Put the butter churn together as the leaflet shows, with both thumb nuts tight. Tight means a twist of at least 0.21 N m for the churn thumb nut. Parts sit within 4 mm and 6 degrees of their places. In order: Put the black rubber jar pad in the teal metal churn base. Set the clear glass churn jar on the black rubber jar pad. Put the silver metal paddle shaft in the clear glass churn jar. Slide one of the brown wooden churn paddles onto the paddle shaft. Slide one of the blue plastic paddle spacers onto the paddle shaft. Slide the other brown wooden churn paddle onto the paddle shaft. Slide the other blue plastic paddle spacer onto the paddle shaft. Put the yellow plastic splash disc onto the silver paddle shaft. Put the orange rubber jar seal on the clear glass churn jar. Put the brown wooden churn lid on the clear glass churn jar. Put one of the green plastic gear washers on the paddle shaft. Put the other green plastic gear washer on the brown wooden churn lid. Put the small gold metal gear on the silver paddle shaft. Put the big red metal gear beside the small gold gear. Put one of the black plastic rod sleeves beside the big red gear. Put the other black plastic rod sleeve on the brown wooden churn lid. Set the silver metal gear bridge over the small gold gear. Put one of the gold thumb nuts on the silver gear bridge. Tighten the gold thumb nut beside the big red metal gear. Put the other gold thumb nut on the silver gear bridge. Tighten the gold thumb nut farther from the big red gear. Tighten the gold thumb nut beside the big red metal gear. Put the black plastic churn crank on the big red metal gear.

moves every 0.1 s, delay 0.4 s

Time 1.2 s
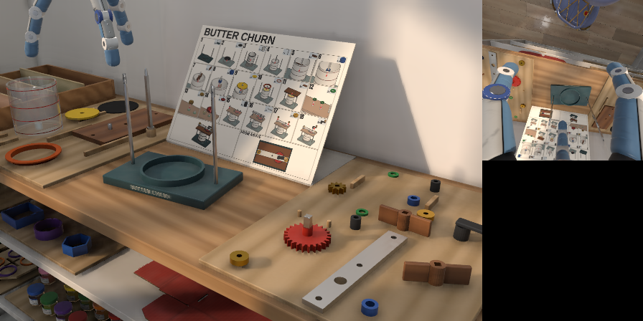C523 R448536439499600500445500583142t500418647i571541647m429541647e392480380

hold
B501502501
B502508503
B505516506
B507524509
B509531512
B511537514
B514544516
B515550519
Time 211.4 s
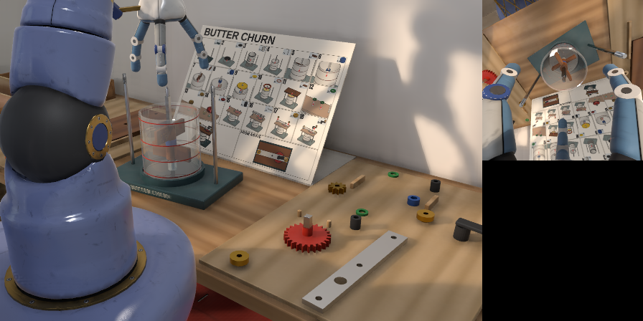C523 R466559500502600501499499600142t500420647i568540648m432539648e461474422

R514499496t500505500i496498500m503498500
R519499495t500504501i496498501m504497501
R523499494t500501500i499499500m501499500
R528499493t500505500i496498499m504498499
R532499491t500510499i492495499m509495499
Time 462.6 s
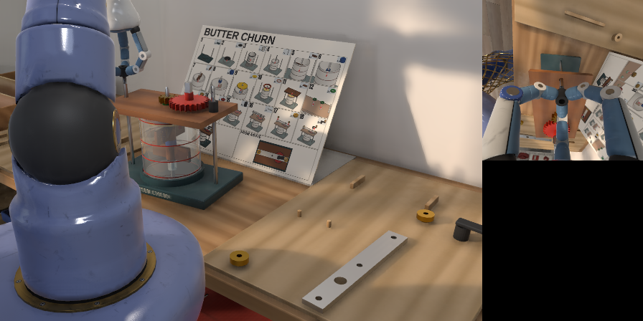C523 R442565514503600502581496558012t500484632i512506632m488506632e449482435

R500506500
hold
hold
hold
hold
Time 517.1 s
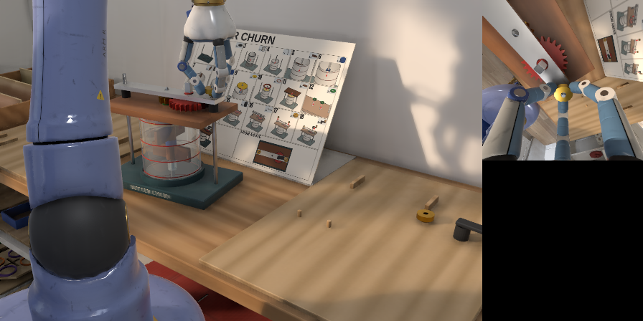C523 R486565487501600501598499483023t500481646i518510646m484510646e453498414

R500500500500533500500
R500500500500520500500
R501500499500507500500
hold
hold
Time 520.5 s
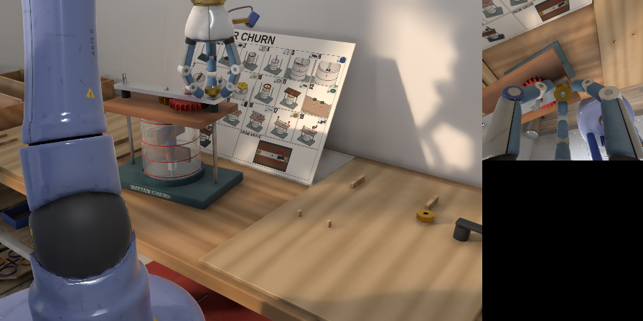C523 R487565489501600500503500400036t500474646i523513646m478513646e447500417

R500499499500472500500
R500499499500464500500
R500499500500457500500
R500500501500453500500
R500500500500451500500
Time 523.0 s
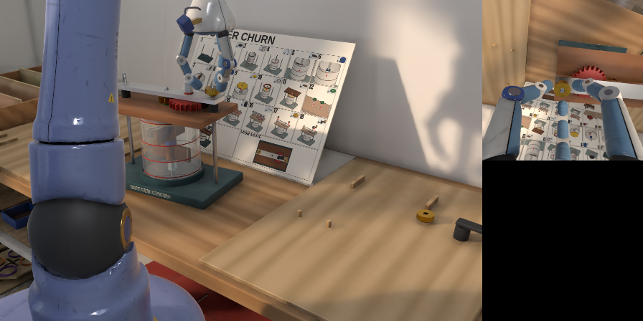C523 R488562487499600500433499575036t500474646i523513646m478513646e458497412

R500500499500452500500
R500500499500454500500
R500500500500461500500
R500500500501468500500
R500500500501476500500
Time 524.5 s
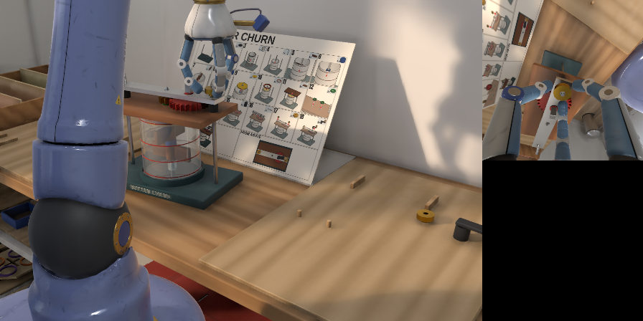C523 R488565489500600499435499424036t500474646i523513646m478513646e461497411

Rt500504500i496498500m503498500
hold
Rt500504500m503498500
Rt500504500i496498500m504498500
Rt500504500i496498500
Rt500499500i496498500m504498500
Rt500501500i499499500m500499500
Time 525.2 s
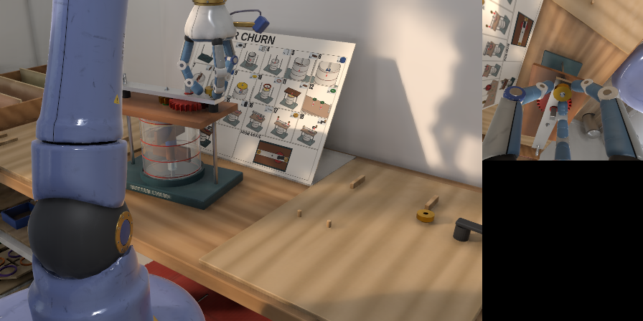C523 R488565489500600499435499424031t500477646i521512646m479512646e461497411

Rt500505498i495497497m504497498
Rt500509497i491495496m508495496
Rt500510496i489494494m511494495
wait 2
R500500500500506500500
R500500500500512500500
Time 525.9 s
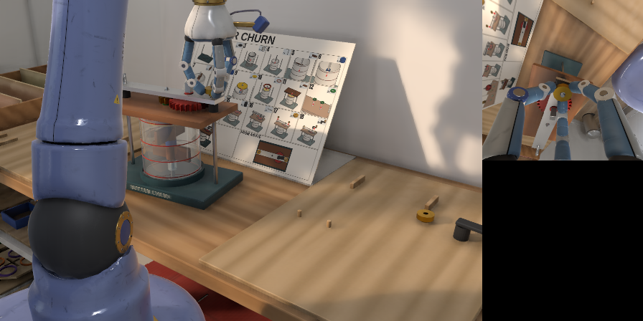C523 R488565489500600499435499424024t500480646i517510646m483509646e461497411

R500499500500519500500
R500499499500525500500
R500500499500532500500
R500499499500537500500
R500499499499539500500
R500500499499540500500
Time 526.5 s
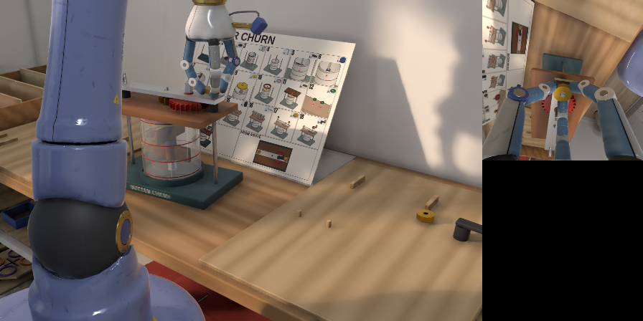C523 R488565489500600499420500440024t500480646i518510646m483510646e460497411

R500500499500541500500
R500499499500541500500
R500499499500541500500
R500500499500541500500
R500500499500541500500
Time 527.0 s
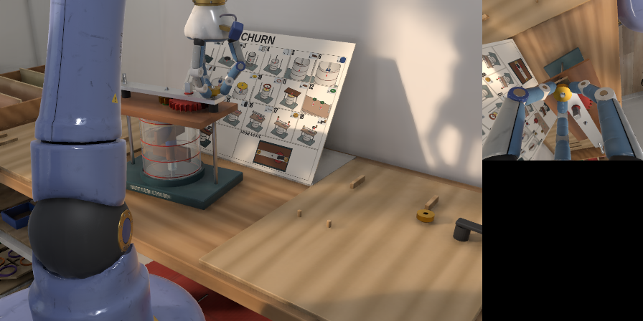C523 R488565488500600499400500507023t500480646i517510646m483509646e460497411

R499499500500541500500
R499499500500541500500
R499500499500541501500
R500500500500541501500
R499500500500541500500i491493495m510496495e494501503
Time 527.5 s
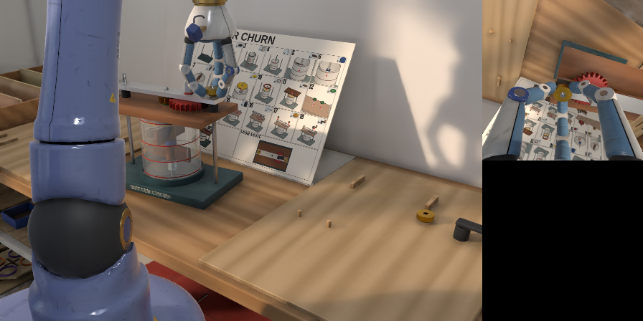C523 R488565487500600500428500570023t500480646i517510646m483510646e458497412

R499500500500541500500
R499500500500540500500
R500499500500540500500
R499499500500541500500
R499499500500541500500
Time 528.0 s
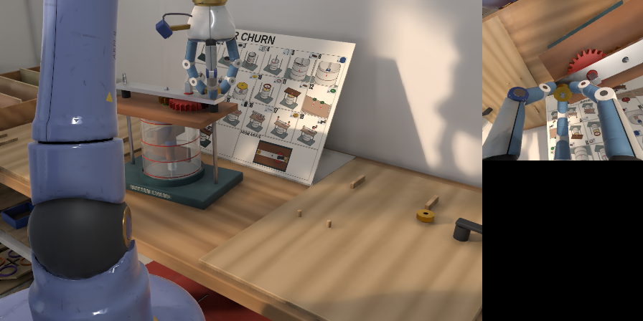C523 R488565487499600501506499600024t500480646i517510646m483510646e457498412

R499499500500541500500
R499499500500541500500
R499499500500541500500
R500500501500541500500
R500500501501541500500
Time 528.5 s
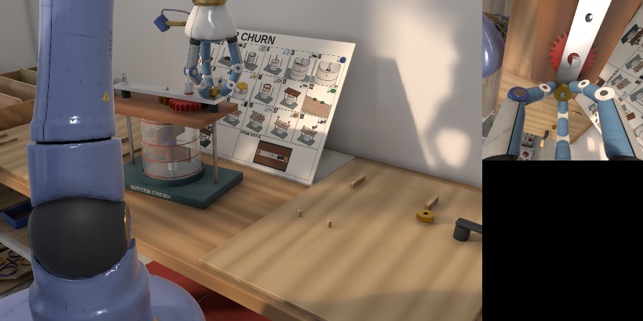C523 R487565487500600501574500568024t500480646i518510646m483510646e455498413

R500499500501541500500e493501502
R500499500500541500500i490494495m510494495
R500499501500541500500
R500499501500541500500
R500499500500540500500
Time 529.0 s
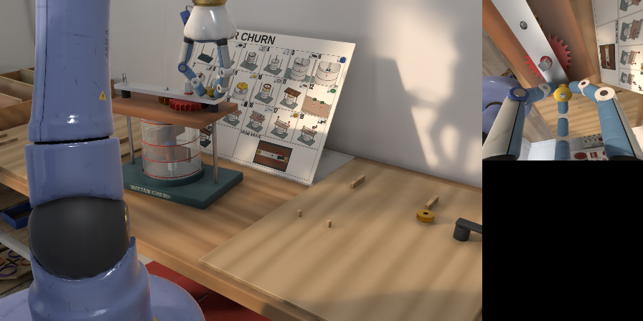C523 R486565487500600501600500497024t500480646i518510646m483510646e454498414

R500499500500540500500
R501499500500540500500
R500499500500539499500
R500499500500534499500
R500499500500528500500
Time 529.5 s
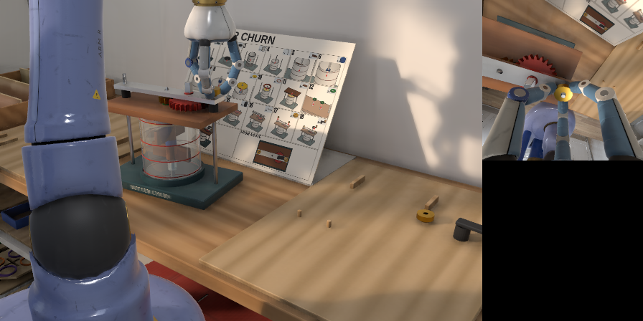C523 R486565488500600500575500433024t500480646i518510646m483510646e450499415

R501499500500522500500
R501499500500515500500
R500499500500508500500
hold
Ri489494495m509494495
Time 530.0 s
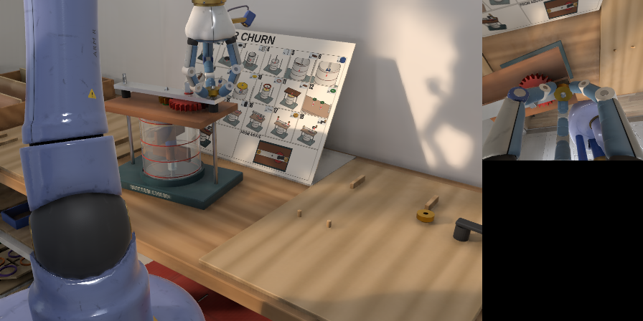C523 R487565489501600500513500401024t500480646i518510646m484510646e448499416

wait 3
R501499500
hold
hold
Rt500504498i494497498m505497498
Rt500499500i500499500m501500500
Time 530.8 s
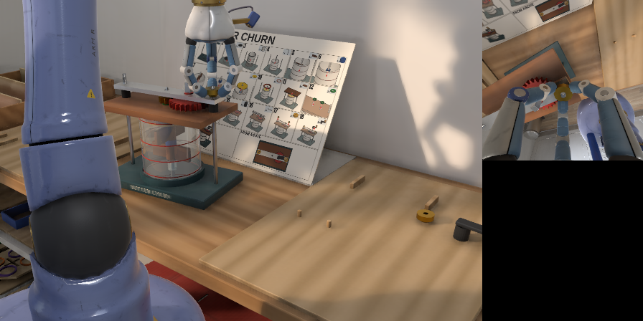C523 R487565489501600500503500400023t500480646i518510646m484510646e448500417

Ri501500500m499500500
Rt500498500i502501500m499501500
Rt500498500m498501500
Rt500497500i502501500
Rt500497500i502501500m497502500
Ri502501500m498501500
Rt500498500i502501500m498501500
hold
Ri501501500m499501500
hold
Rm499500500
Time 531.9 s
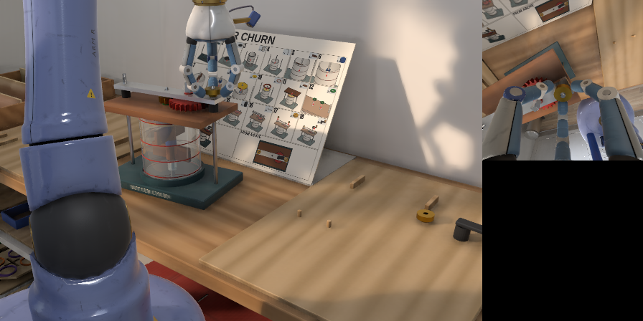C523 R487565489501600500503500400033t500475646i521512646m479513646e448500417

Rm499500500
hold
R500497500
R500494500
R500493500500497500500
R500493500500491500500
R500495500500483500500
R500498499500476500500
R500499499500468500500
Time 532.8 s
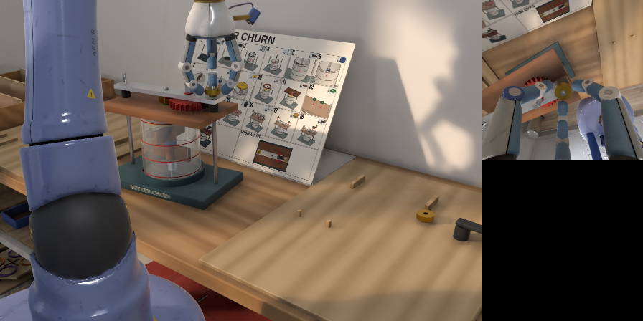C523 R487564489501600500503500400036t500474647i523513647m477513646e448500417

R500500500500460500500
R501500500500455500500
R500499500500452500500
R500499500500450500500e502499499
R500500500500450500500
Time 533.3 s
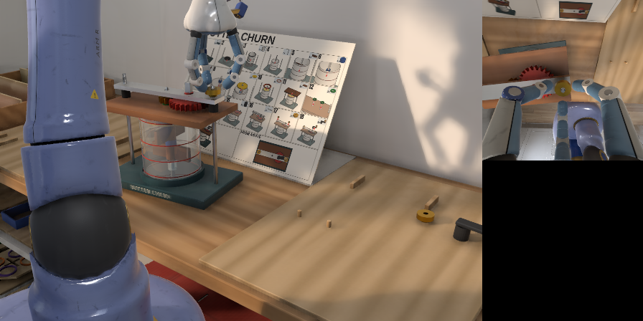C523 R486562489501600500546500411036t500474647i523513647m477513646e450499415

R500500500500450500500
R501500499500450500500
R500500500500450500500
R500500500500450500500
R500499500500450500500
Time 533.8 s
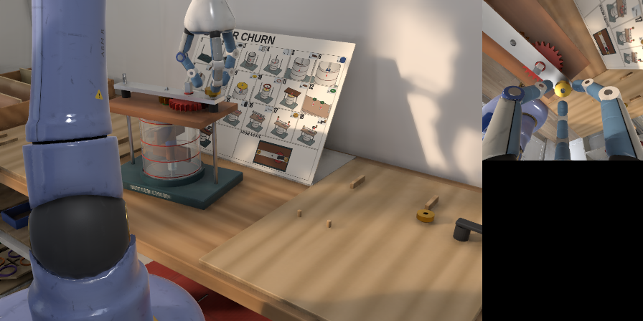C523 R486562488501600501599499483036t500474647i523513647m477513646e452498414

R500499500499450500500
R500500500499450500500
R500500500500450500500
R501500499500450500500
R500500499500450500500
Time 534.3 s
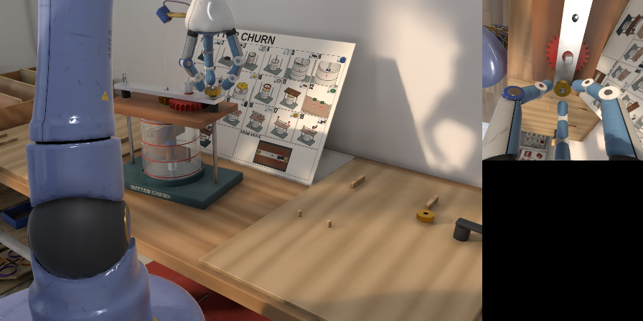C523 R487562487500600501571499571036t500474647i523513647m477513646e455498413

R500500500500451500500
R500499500500451500500
R501499500500450500500
R500500500500450500500e500500501
R500500500500450500500
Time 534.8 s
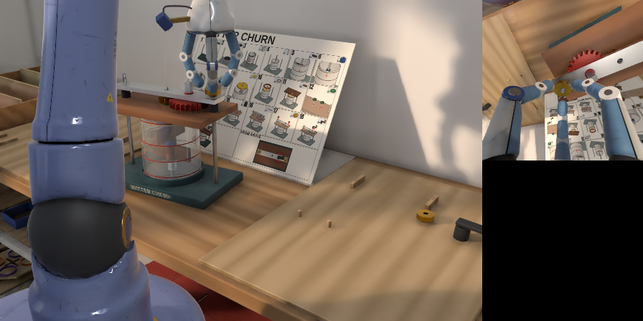C523 R488562487499600500484500599036t500474647i523513647m477513646e457497412

R500500500500450500500
R501500500500450500500
R500500500500450500500
R499500500500451500500
R500499500500453500500
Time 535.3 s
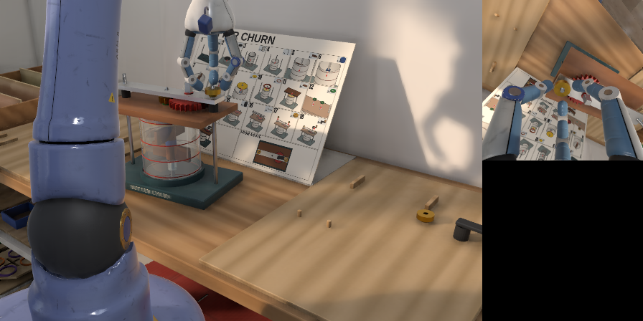C523 R488562488499600500411499545036t500474647i523513647m477513646e458497412

R500499500500457500500
R500500500500464500500
R500500499500472500500
R500500499501479500500
R500502500501487500500
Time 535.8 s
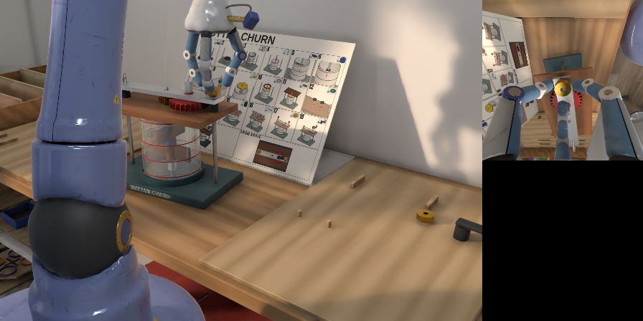C523 R488562488500600499407499464036t500474647i523513647m477513646e460497411

R500505500
R500507500
R500506500
R500504500
R500502500
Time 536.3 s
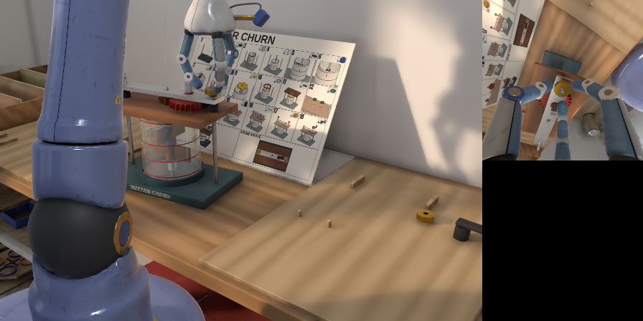C523 R488563489500600499435500424036t500474647i523513647m477513646e461497411

hold
hold
Rt500503500i498499500m502499500
Rt500505500i496497500m504498500
hold
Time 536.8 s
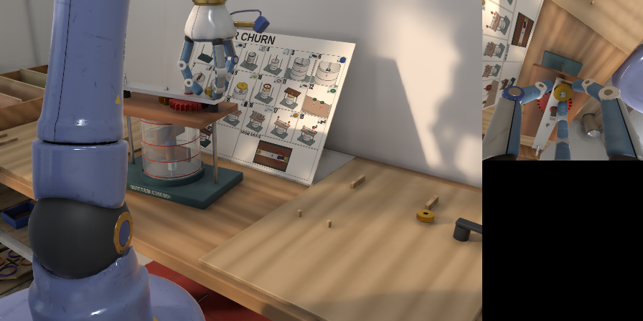C523 R488565489500600499435500424036t500474647i523513647m477513646e461497411

Rt500505500i496497500m504498500
Rt500505500i496498500m504498500
Rt500499500i495498500m504498500
Rt500502499i498499499m501499499
Rt500505497i494497497m505497497
Rt500510496i491495495m509495495
Rt500510496i489494494m511494495
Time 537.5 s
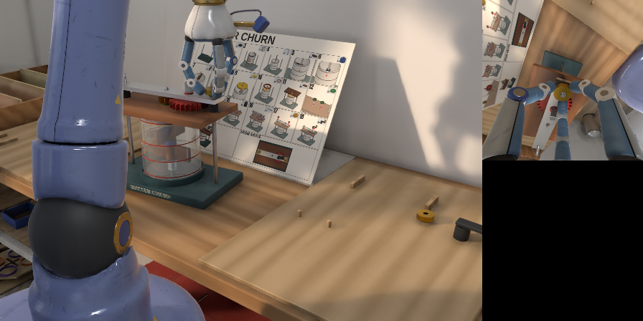C523 R488565489500600500435500424026t500479647i518510647m481511647e461497411

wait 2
R500500500500505500500i489493495
R500500500500512500500
R500499500500518500500
R500500500500524500500
R500500500500529500500
R500499500500533500500
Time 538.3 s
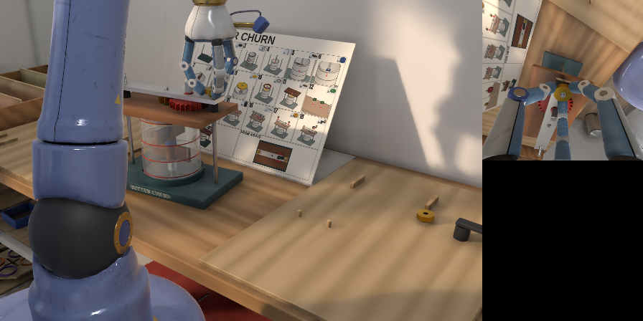C523 R488565489500600500433500426023t500480646i517510646m483510646e461497411

R500500500500535500500
R500500500500535500500
R500500500500535500500e495501503
R500500500500535500500
R500500500500531500500
